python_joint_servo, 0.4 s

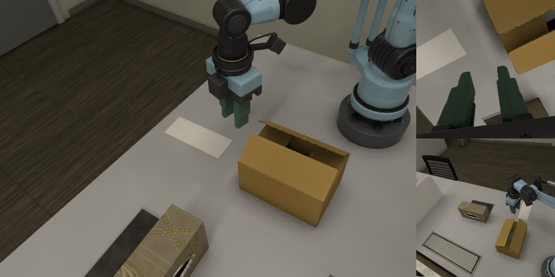R joints -12 2 107 -1 89 -20, 343 69 925, 1 -1 -100, -52 85 -2, 29. Camera 402 551 1415, 0 -66 -75, -99 11 -10
arm.servo_j([-0.209, 0.032, 1.860, -0.015, 1.561, -0.341])
arm.gripper.move(0.029)

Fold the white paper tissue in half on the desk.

arm.servo_j([-0.071, 0.233, 2.145, -0.028, 1.545, -0.699])
